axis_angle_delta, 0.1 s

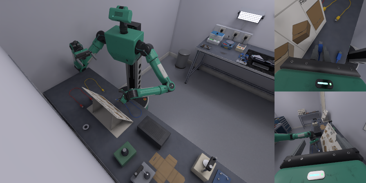R 491 -64 1254, 33 92 -22, 94 -34 1, 110. L 499 178 910, 9 -71 -70, -99 -11 -1, 15. Base. Camera 1079 668 1879, -59 -30 -75, -46 89 1

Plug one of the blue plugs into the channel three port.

right position: -0.1 0.1 0.0; rotation: -0.36 -0.91 -0.22 0.1
left position: -1.6 4.6 1.7; rotation: 0.00 0.00 1.00 6.4; gripper: 0.0
base: 0.0 0.0 0.0
